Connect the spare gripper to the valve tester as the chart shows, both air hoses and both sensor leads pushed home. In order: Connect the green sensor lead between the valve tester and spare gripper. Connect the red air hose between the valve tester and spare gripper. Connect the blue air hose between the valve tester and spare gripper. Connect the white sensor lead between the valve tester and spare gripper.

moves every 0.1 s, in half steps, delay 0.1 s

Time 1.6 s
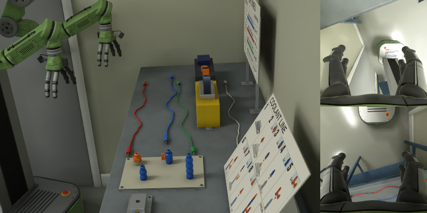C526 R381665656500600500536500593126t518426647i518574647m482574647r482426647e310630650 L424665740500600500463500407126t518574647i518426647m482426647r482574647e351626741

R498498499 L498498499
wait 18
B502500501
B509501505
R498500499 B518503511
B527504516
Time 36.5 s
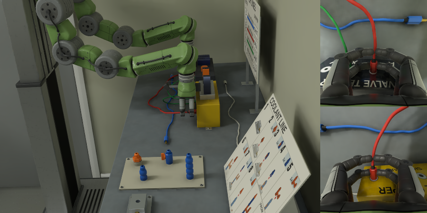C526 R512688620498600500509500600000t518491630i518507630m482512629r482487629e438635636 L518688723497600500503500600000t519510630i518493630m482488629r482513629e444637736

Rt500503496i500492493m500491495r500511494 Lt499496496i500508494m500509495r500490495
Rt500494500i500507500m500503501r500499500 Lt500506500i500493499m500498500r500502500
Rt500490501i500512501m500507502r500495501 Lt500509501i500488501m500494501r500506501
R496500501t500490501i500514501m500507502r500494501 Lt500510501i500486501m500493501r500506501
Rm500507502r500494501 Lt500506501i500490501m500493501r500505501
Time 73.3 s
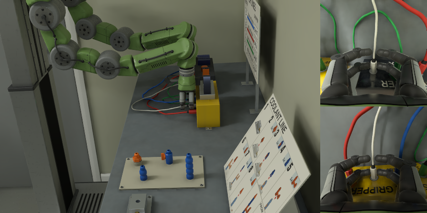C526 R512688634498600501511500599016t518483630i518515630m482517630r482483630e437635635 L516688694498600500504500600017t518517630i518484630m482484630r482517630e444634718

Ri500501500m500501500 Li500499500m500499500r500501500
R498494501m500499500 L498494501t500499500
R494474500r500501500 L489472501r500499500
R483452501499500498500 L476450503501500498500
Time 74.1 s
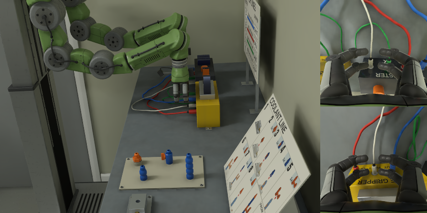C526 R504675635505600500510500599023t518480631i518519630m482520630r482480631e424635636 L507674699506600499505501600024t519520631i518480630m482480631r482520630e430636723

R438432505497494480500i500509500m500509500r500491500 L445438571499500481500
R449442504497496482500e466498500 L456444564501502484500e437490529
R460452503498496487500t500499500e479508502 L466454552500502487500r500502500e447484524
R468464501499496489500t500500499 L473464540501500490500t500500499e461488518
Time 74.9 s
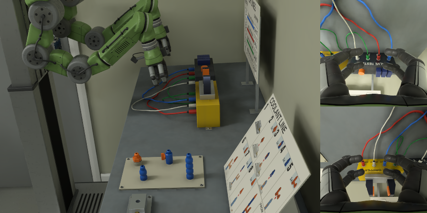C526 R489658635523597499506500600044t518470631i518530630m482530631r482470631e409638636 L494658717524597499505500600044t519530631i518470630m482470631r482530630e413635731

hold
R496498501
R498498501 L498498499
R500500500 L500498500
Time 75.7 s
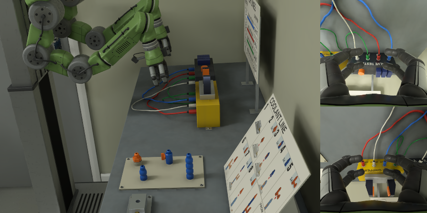C526 R490658635523597499506500600044t518470631i518530630m482530631r482470631e410638636 L494658717523597499505500600044t519530631i518470630m482470631r482530630e413634730

hold
hold
hold
hold
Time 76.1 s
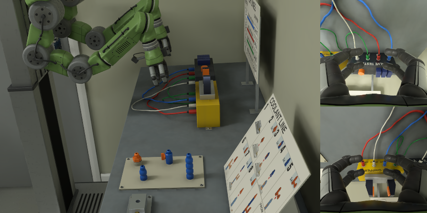C526 R490658635523597499506500600044t518470631i518530630m482530631r482470631e410638636 L494658717523597499505500600044t519530631i518470630m482470631r482530630e413634730

hold
hold
hold
hold
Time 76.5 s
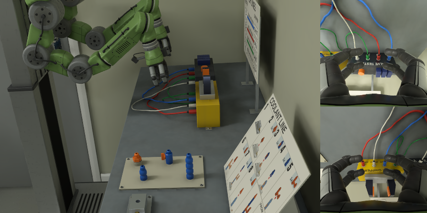C526 R490658635523597499506500600044t518470631i518530630m482530631r482470631e410638636 L494658717523597499505500600044t519530631i518470630m482470631r482530630e413634730

done
